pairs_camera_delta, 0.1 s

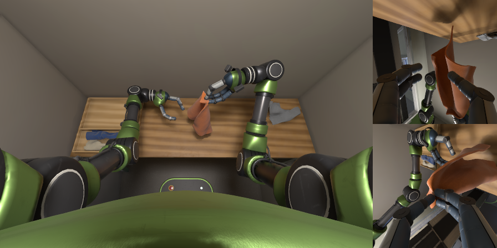R 91 -105 641, -75 46 47, 62 25 74, 0, tips 0 -8 145, 12 7 145, -12 9 146. L -45 -57 833, 76 65 -1, 64 -75 12, 50, tips 0 34 145, 12 -33 147, -12 -33 147. Base. Head 0 66. Camera 918, 0 -41 -91

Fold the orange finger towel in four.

R: position x=+0 y=+0 z=+0 thumb thumb_x=+0 thumb_y=+27 thumb_z=-17 index index_x=+0 index_y=-19 index_z=-10 middle middle_x=+0 middle_y=-20 middle_z=-10 | L: position x=+0 y=+0 z=+0 grip=+1 thumb thumb_x=+0 thumb_y=+0 thumb_z=+0 index index_x=+0 index_y=+0 index_z=+0 middle middle_x=+0 middle_y=+0 middle_z=+0 | base forward=+0 left=+0 turn_left=+0.0 | head pan=+0.1 tilt=+0.0
